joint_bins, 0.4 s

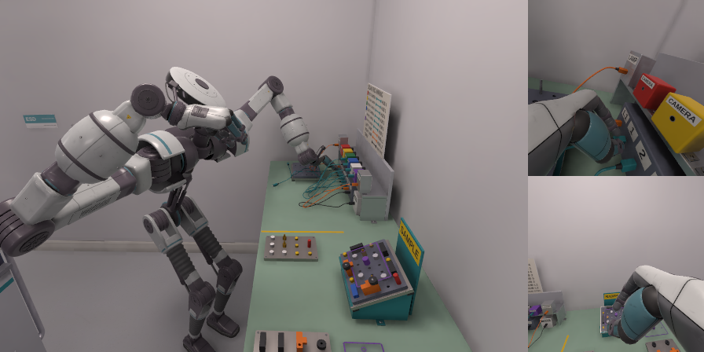R joints 113 80 -34 133 105 -66 61, 494 -205 524, 11 62 -78, 95 15 26, 9, tips 21 37 153, 23 79 155, 9 54 92. L joints 54 115 -76 122 14 -67 -155, 372 832 53, 66 43 -62, 55 -83 0, 0, tips 22 -45 153, 25 -72 155, 9 -56 79. Torso joints 392. Base. Camera 1070 -855 786, -55 74 -40, 81 58 -4

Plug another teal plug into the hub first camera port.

128 128 128 128 128 128 128 20 128 128 128 128 128 128 128 128 128 128 128 129 127 129 129 127 1 128 128 128 128 128 128 128 128 128 128 128 128 128
